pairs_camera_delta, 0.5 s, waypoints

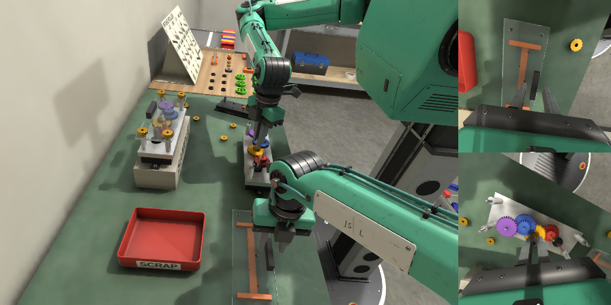R 91 -43 797, -10 78 62, 56 56 -61, 12. L 91 199 566, -10 78 62, 99 10 5, 34. Base. Camera 552, 10 -78 -62

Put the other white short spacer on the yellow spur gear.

R: position x=-1 y=+7 z=+6 grip=-12 | L: position x=+0 y=+0 z=+0 | base forward=+1 left=+0 turn_left=+0.0
